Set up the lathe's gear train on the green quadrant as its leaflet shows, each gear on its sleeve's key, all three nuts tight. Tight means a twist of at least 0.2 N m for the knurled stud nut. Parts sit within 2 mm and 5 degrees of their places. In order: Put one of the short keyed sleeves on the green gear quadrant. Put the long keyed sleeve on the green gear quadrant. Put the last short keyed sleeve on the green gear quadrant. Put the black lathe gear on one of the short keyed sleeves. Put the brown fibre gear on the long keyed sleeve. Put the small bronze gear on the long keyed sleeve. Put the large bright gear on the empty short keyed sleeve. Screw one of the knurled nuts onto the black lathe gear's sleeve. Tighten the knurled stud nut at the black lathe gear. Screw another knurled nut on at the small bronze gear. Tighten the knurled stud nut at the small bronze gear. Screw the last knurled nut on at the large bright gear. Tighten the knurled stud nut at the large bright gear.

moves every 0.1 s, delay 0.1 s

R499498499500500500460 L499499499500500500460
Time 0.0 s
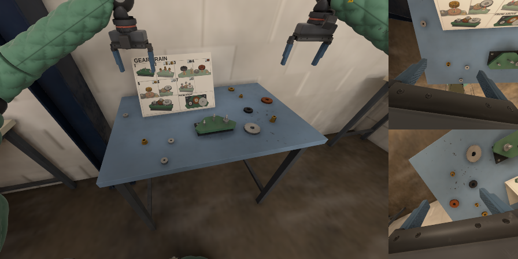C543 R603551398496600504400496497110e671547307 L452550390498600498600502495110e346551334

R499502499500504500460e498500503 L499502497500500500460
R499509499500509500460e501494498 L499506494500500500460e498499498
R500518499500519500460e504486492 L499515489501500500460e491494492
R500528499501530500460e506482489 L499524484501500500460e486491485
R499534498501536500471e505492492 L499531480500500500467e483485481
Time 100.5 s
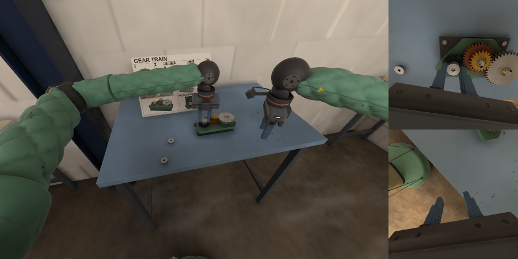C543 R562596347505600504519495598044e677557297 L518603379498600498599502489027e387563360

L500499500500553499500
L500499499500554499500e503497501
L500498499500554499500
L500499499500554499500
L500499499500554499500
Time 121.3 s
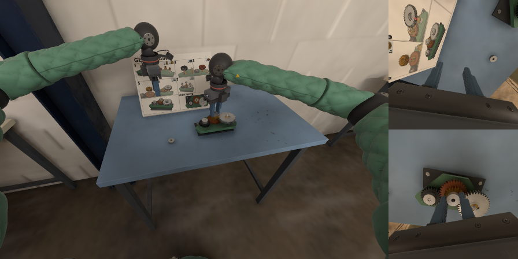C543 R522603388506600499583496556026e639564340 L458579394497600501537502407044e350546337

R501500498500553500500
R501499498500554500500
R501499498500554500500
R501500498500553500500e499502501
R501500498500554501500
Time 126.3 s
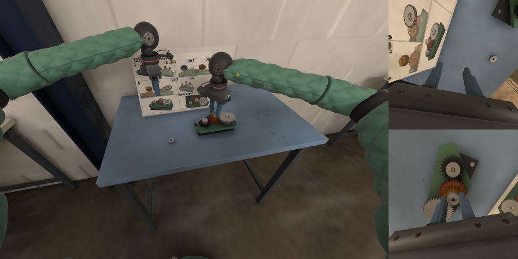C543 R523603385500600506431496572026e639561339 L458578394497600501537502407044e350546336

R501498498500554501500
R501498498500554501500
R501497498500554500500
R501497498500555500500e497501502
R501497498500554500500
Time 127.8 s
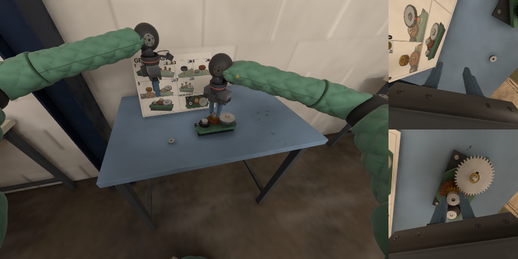C543 R524604389501600495576496435026e639565339 L458579394497600501537502407044e350546336

R500498498500554501500
R500498499500537501500
hold
hold
R500498499500500500500
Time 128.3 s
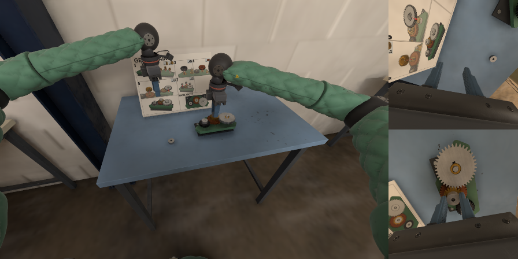C543 R524604388497600495524496403026e638566340 L458579394497600501537502407044e350546337

R500498499500500500515
R501498499500499500509
R501498499500496500500
R501498499500479500500
R500498499500459500500e500497501
R501498499500449500500
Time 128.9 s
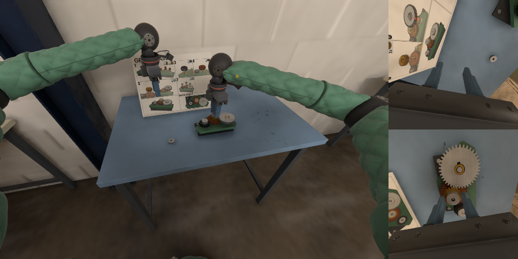C543 R524603388499600494544496411035e638566340 L458579394497600501537502407044e350546337

R501498499500447500500
R501499499500445500500
R501498499500446500500
R501498499500446500500
R500499499500447500500
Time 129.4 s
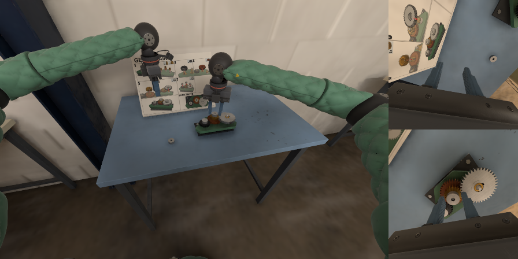C543 R523603389504600496599495490035e639564340 L458579394497600501537502407044e350546337

R500499498500447500500
R501498498500445500500e499498501
R501498499500446500500
R501498499500446500500
R500498499500447500500
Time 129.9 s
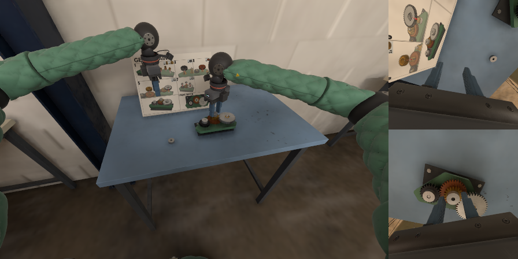C543 R522603387506600501561495579035e639563340 L458579394497600501537502407044e350546337

R500499499500447500500
R500499499500446500500
R501499499500447500500
R501498499500447500500e499497501
R501498498500446500500
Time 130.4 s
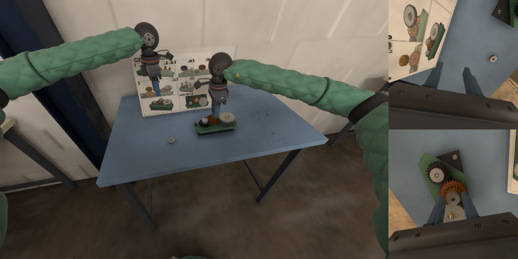C543 R522603386503600506466495594035e639563340 L458579394497600501537502407044e350546337

R501499498500446500500
R501500499500445500500
R501499499500446500500
R501499499500447499500
R500499499500446499500
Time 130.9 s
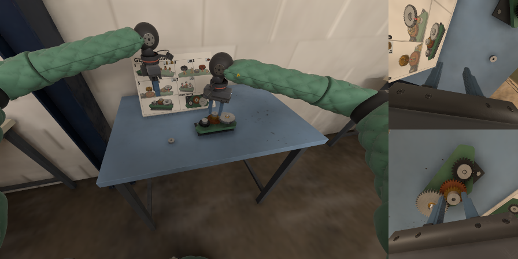C543 R524603386497600505402495521035e639561339 L458579394497600501537502407044e350546337

R500498498500446500500
R501498498500447500500
R501498499500446500500e497498502
R500499499500458500465
R500500499500480500500
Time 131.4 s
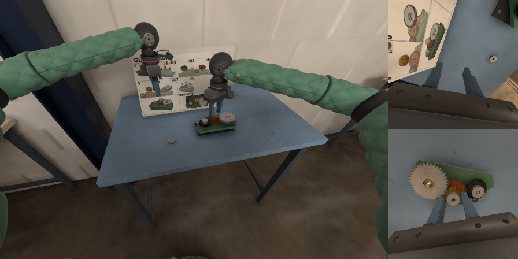C543 R525603387494600500429496429035e639561339 L458579394497600501537502407044e350546337

R501500499500507500500
R501498500500532500500
R500498499500548500500
R500498499500554500500
R500498499500555500500
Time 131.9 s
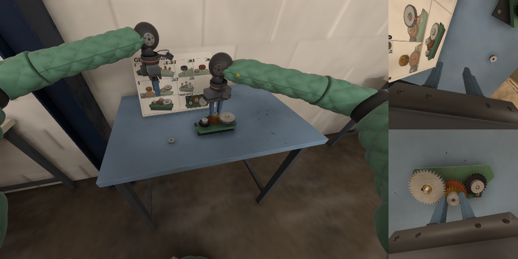C543 R525603386495600503407496465026e639561340 L458579394497600501537502407044e350546337

R501498499500553500500
R501498499500554500500e499501501
R501498499500554500500
R501498499501554500500
R501498499501553500500
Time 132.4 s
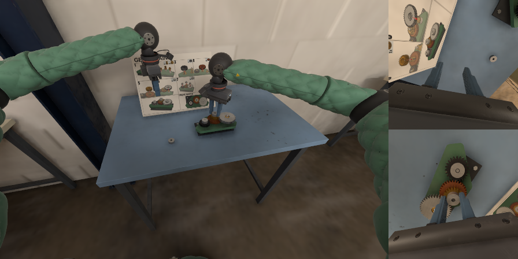C543 R523603385499600506421496561026e639561340 L458579394497600501537502407044e350546337

R501498499500553500500
R501498499500555501500
R501498498501555501500
R501498498500555500500e499501501
R501498498500553500500
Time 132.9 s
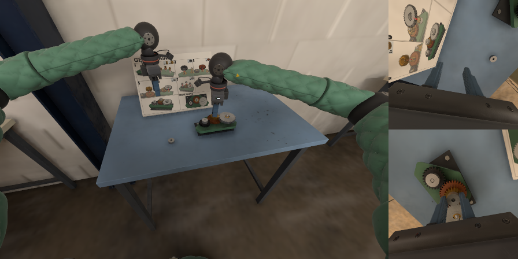C543 R522603386504600504510496599026e639563339 L458579394497600501537502407044e350546337

R501498498500553500500
R501498498500553500500
R501498498500554500500
R501498498500555500500
R501498497500553500500
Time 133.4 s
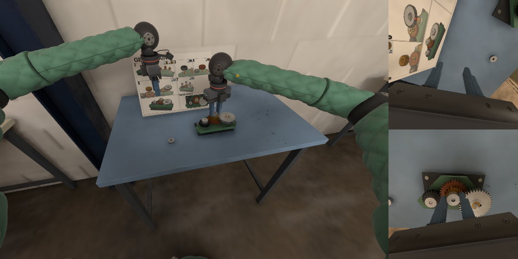C543 R522603388506600499589496545026e639563339 L458579394497600501537502407044e350546336

R501498497500553500500
R500498497500553500500
R500498497500553500500e497502502
R500497497500554501500
R500497497500555501500
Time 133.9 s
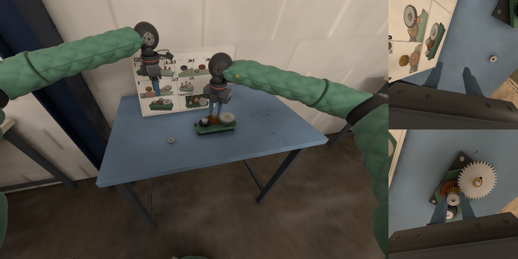C543 R523603389502600495585496448026e638564339 L458579394497600501537502407044e350546336

R500497497500554501500
R500497497500549501500
R500497497500531501500
hold
hold
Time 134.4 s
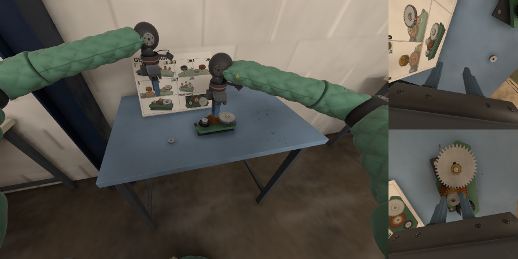C543 R525603388497600496523496403026e638566339 L458579394497600501537502407044e350546336

hold
R501499499500500500500
hold
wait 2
R501499499500500500500
hold
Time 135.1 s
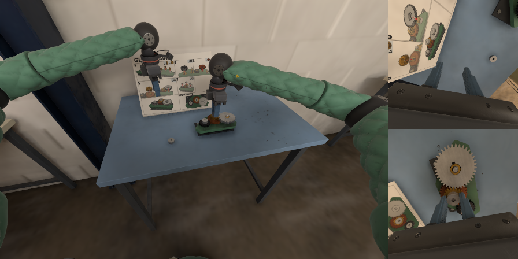C543 R525603388497600495522496403026e638566340 L458579394497600501537502407044e350546337

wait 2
R500498499500498500515
R500498498500492500508
R500498498500474500500
R500498498500456500500
R501498499500448500500
R501498499500446500500
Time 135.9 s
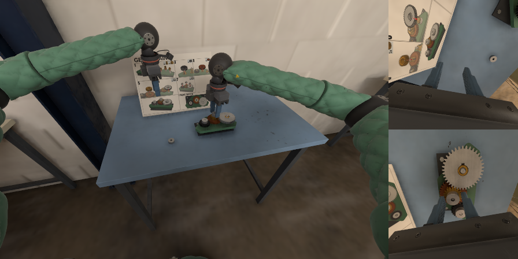C543 R524603388499600495556496417034e638566340 L458579394497600501537502407044e350546337

R501498499500446500500
R500499498500447500500
R500499498500447500500e497498502
R500499499500446500500
R501498500500445500500
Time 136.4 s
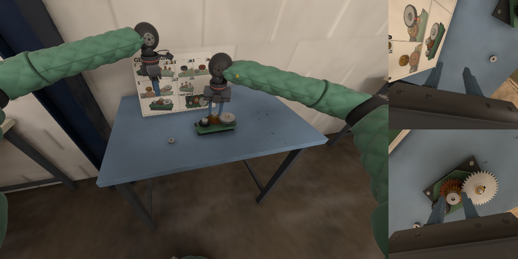C543 R522603388505600496600496503034e639565340 L458579394497600501537502407044e350546337

R501499499500445500500
R500499499500446500500
R500499499500446500500
R500499499500446500500
R501499499500447500500e499498501
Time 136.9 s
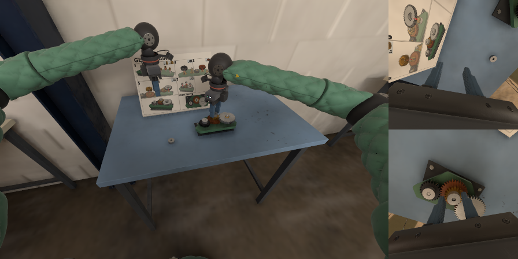C543 R522603387506600502549495587034e638564340 L458579394497600501537502407044e350546337

R501498499500446500500
R501498499500447500500
R501499498500447500500
R501499499500446500500
R501498499500446500500
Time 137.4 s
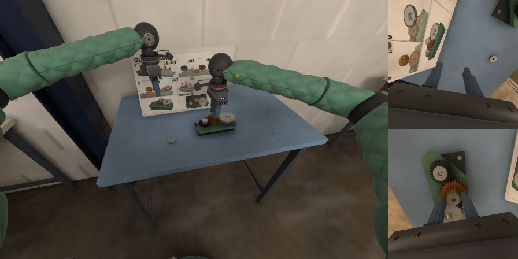C543 R523603385502600506453496588034e639563340 L458579394497600501537502407044e350546337

R501498499500446500500
R501498499500446500500e497497502
R500498499500447500500
R500498499500446500500
R501499499500447500500
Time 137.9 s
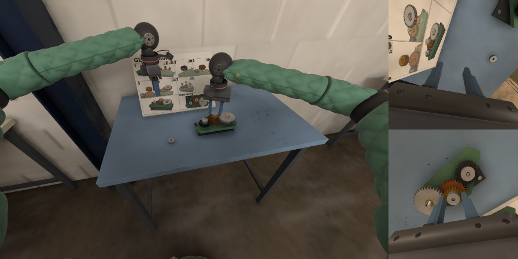C543 R524603386496600505400496506034e639561340 L458579394497600501537502407044e350546337

R501498499500447500500
R501498498500447499465
R501499499500462499500
R500500499500485500500
R500499499500513500500
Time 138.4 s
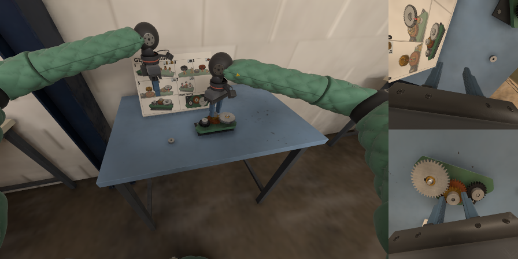C543 R525603387495600500435496424034e639561340 L458579394497600501537502407044e350546337

R500499499500537501500
R500498499501551501500e498503501
R501499499501554500500
R501499499500554500500
R501499499500554500500
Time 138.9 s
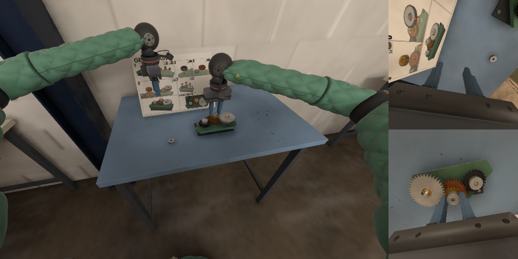C543 R525603386495600504403496478027e639562340 L458579394497600501537502407044e350546337

R501499498500554501500e498503501
R501499498500555501500
R501499498500553500500
R501499498500555500500
R501499498500554501500
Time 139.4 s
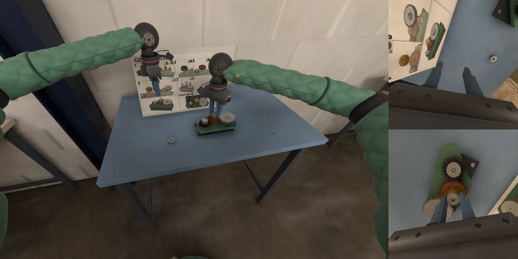C543 R523603385500600506430496571027e639562340 L458579394497600501537502407044e350546337

R501499498501554501500
R501499498501554500500e499501501
R501499498500554500500
R501499498500553500500
R501499498500554500500
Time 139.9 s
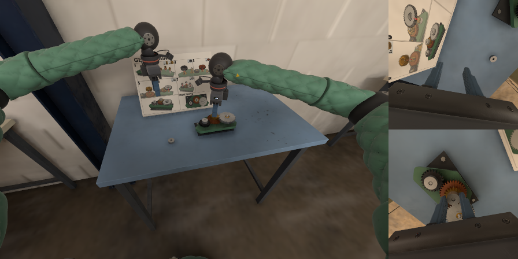C543 R522603386505600504523495597027e639563340 L458579394497600501537502407044e350546337

R501499498500554500500
R501499498500554500500
R501499498500554500500
R501499497500554500500
R501500497500553500500e498504501
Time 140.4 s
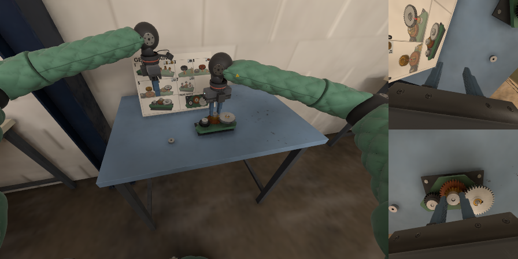C543 R522603388505600498595495531027e639565340 L458579394497600501537502407044e350546336

R501500497500553501500
R501500497500554501500
R501500497500553501500
R500500498500554500500e497504502
R500500498500554501500
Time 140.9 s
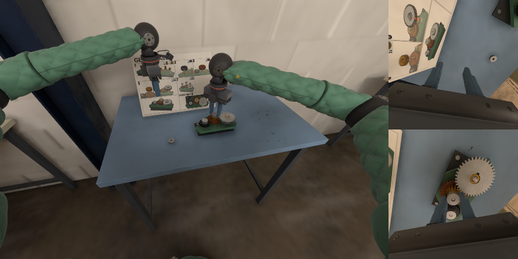C543 R524603389501600495577496436027e639566339 L458579394497600501537502407044e350546336

R500500498500546501500
R500500498500527501500
hold
R500500498500501500500
hold
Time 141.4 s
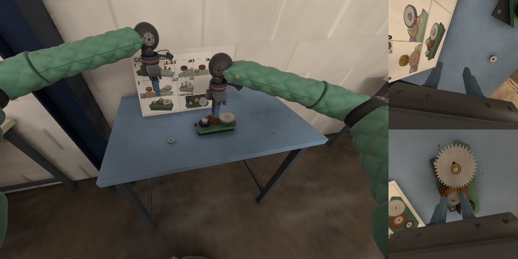C543 R524603388497600496523497403027e638567340 L458579394497600501537502407044e350546337

hold
R501499499500500500500
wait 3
R500499499500498500514
R500499498500492500508
R500499498500474500500
R500499499500456500500
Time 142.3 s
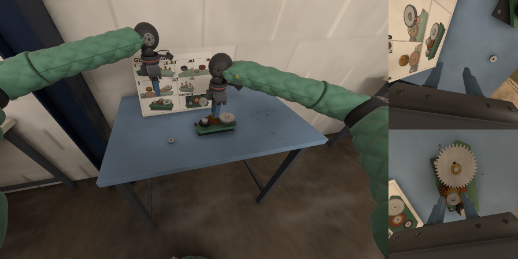C543 R524603388498600496527497404041e638567340 L458579394497600501537502407044e350546337

R500499499500447500500
R500498499500446500500
R501498499500447500500
R501498499500447500500
R501498498500446500500
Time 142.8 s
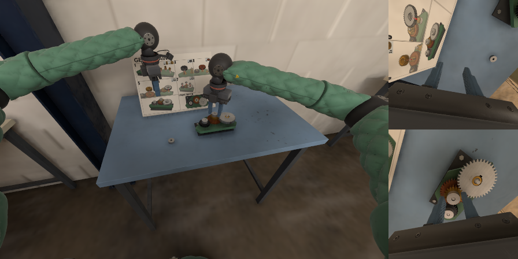C543 R523603389502600495593496464035e638566340 L458579394497600501537502407044e350546337

R500499499500446500500e497498502
R501499499500447500500
R501498499500446500500
R501499499500446500500
R500499499500446500500
